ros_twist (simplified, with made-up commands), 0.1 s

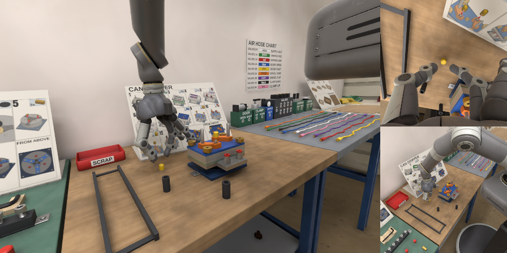R 447 364 56, 0 0 -100, 58 -81 0, 27, tips 0 -26 175, 30 124 157, 0 25 178, -30 125 157. Base. Camera -57 367 241, 96 -19 -22, -21 -98 -6

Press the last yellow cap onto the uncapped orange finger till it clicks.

twist: {linear: {x: 0.003, y: -0.002, z: -0.061}, angular: {x: 0.00, y: 0.00, z: 0.00}}
gripper: {position: 0.027}
thumb: {thumb_x: 0.000, thumb_y: 0.000, thumb_z: 0.000}
index: {index_x: 0.000, index_y: 0.000, index_z: 0.000}
middle: {middle_x: 0.000, middle_y: 0.000, middle_z: 0.000}
ring: {ring_x: 0.000, ring_y: 0.000, ring_z: 0.000}
cmd_vel: {linear: {x: 0.000, y: 0.000}, angular: {z: 0.00}}
